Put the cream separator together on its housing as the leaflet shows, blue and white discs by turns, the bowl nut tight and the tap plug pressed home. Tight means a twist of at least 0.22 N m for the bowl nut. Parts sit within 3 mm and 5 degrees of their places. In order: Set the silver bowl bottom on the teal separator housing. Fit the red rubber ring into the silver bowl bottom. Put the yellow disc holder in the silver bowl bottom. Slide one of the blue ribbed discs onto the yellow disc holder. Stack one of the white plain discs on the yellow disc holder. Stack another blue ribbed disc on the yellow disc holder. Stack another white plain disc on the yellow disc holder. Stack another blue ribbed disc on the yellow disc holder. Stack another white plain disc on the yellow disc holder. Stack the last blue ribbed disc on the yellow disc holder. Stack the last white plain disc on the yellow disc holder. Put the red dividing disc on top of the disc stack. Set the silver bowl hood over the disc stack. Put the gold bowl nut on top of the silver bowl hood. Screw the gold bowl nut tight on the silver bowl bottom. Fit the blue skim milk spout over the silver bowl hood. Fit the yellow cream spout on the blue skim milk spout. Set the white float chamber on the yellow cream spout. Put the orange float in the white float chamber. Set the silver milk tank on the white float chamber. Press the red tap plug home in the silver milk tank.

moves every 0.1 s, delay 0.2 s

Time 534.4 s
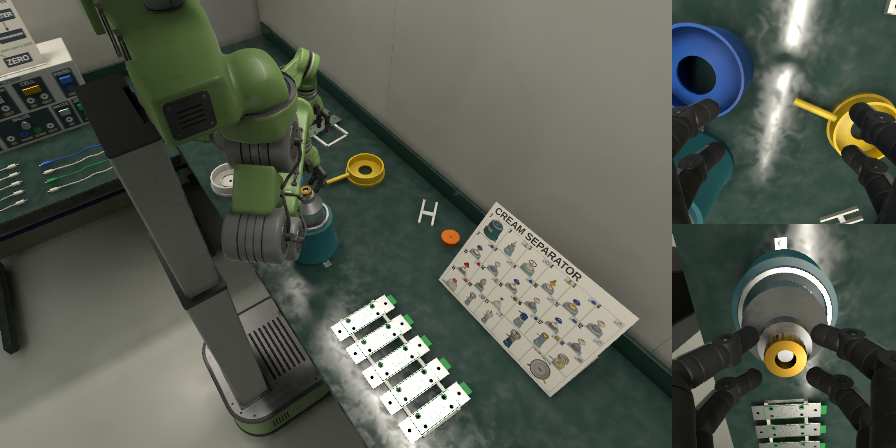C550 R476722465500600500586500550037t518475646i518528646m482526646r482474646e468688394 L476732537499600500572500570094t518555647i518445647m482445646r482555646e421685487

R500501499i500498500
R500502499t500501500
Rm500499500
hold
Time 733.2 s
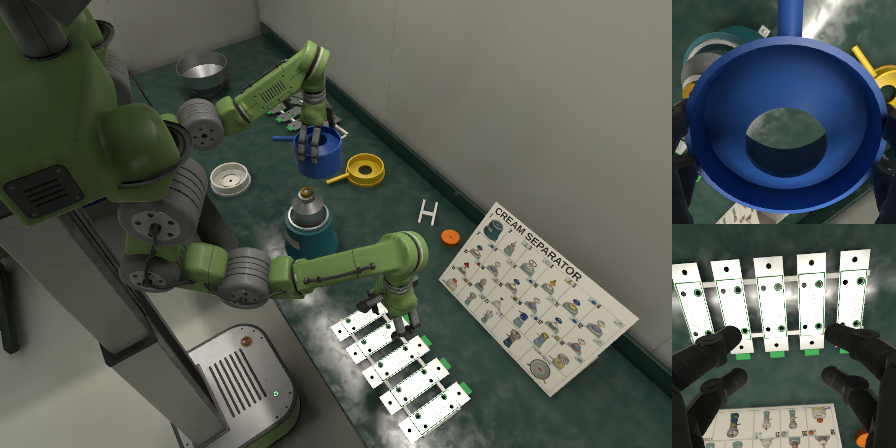C550 R530727364500600501450500587060t518462647i518538647m482538647r482462647e454682364 L485702489500600500535500594124t518572646i518432647m482432647r482571646e417663461

R498503481500505500500 L492499481500503500500
R498502484500504500500 L492498482500503500500
R499500491 L491499481499504500500e493505493
R499499497 L491500481499504500500
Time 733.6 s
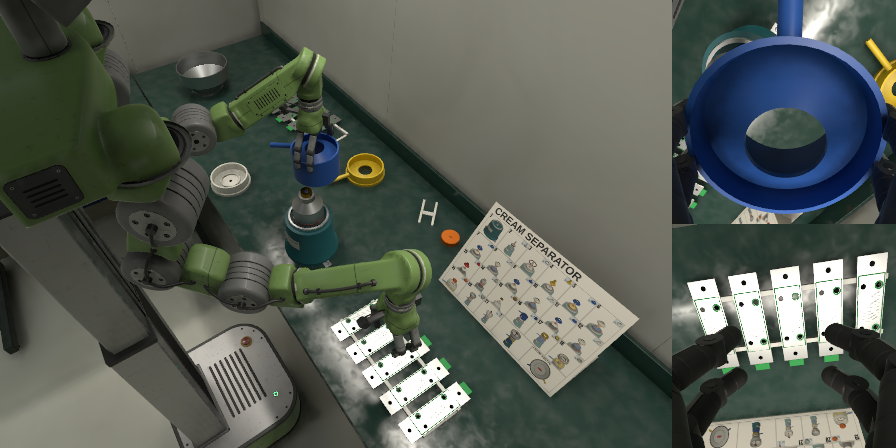C550 R530729356500600500457499590060t518462647i518538647m482538647r482462647e455683362 L483702480500600501539499592124t518572646i518432647m482432647r482571646e413664458

L492504482
L493507484500502500500e495510494
L492512487t500483504i500529504m500528504r500464505
L492513490
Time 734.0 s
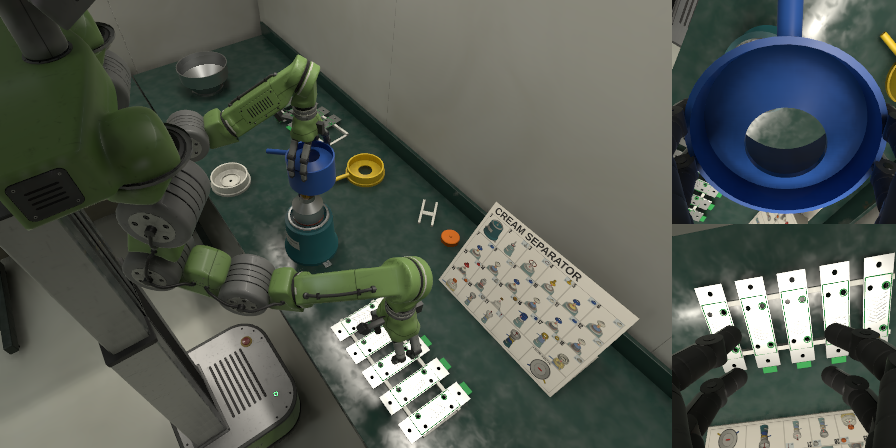C550 R530729353500600500458500591060t518462647i518538647m482538647r482462647e455684362 L481702472501600500543499590124t518572646i518432647m482432647r482571646e410666454

L492512491
L492513491500501501500
L493514491
L494515493500501500500
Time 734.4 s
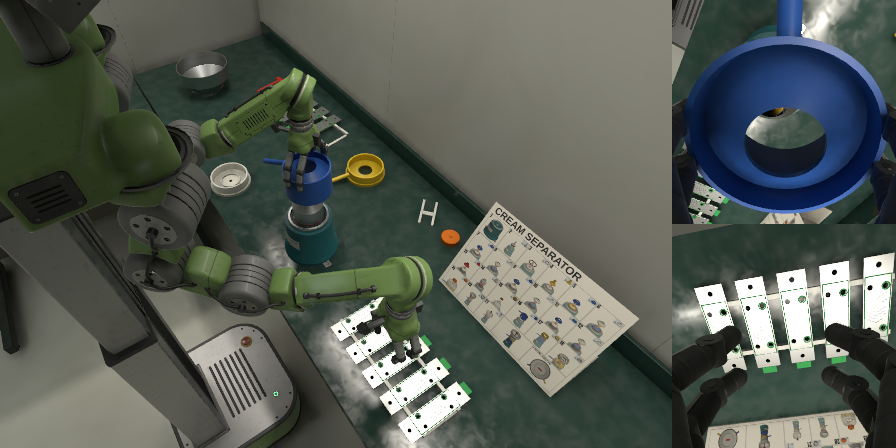C550 R530729353500600500458500591060t518462647i518538647m482538647r482462647e455684362 L478708468501600500544499590124t519572646i518431647m482431647r482571646e407672452

L496516495
L497517497
L498517498e497507499
L499517500
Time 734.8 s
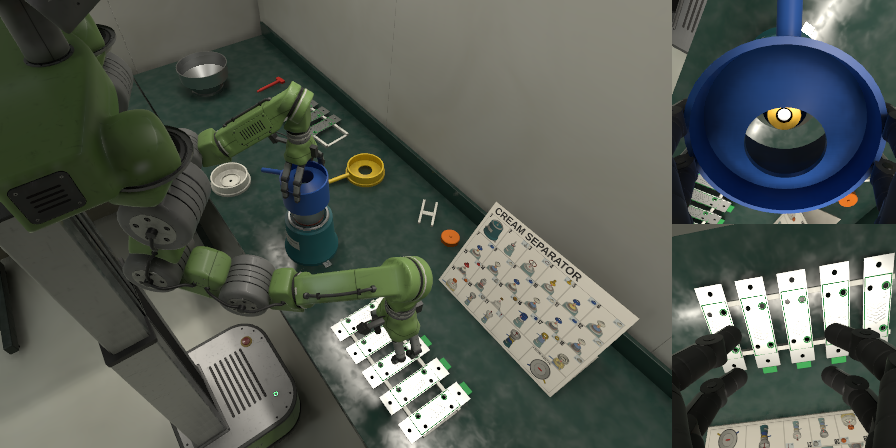C550 R530729353500600500458500591060t518462647i518538647m482538647r482462647e455684362 L476714465500600501545499589124t519572646i518431647m482431647r482571646e404677451

L499516500
L498515500
L499508500
hold
